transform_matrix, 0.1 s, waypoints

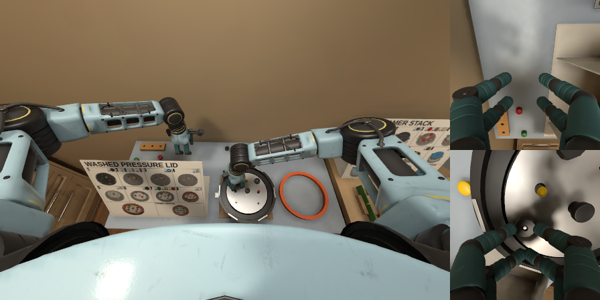R 326 -32 88, -4 8 -100, -91 -41 0, 19, tips 19 -17 130, 19 18 130, -19 5 126, -19 -5 126. L 460 171 156, 0 0 -100, -100 3 0, 34, tips 18 25 131, 19 -25 131, -19 -25 131, -19 25 131. Base. Head 0 60. Camera 121 1 729, 49 0 -87, 0 -100 0
right matrix: 0.410 -0.911 -0.036 0.326 -0.908 -0.412 0.076 -0.032 -0.084 0.001 -0.996 0.088; gripper: 0.019; thumb: 0.019 -0.017 0.130; index: 0.019 0.018 0.130; middle: -0.019 0.005 0.126; ring: -0.019 -0.005 0.126
left matrix: -0.030 -1.000 0.000 0.460 -1.000 0.030 0.003 0.171 -0.003 0.000 -1.000 0.156; gripper: 0.034; thumb: 0.018 0.025 0.131; index: 0.019 -0.025 0.131; middle: -0.019 -0.025 0.131; ring: -0.019 0.025 0.131
base: 0.000 0.000 0.000
head: -0.001 1.052

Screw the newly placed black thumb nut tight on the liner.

right matrix: 0.407 -0.913 -0.035 0.326 -0.910 -0.409 0.076 -0.032 -0.084 0.001 -0.996 0.089; gripper: 0.005; thumb: 0.019 0.004 0.120; index: 0.019 -0.013 0.114; middle: -0.019 -0.013 0.114; ring: -0.019 0.013 0.115
left matrix: -0.030 -1.000 0.000 0.460 -1.000 0.030 0.004 0.171 -0.004 0.000 -1.000 0.156; gripper: 0.035; thumb: 0.018 0.026 0.131; middle: -0.019 -0.024 0.131
base: 0.000 -0.001 0.000
head: 0.002 1.045
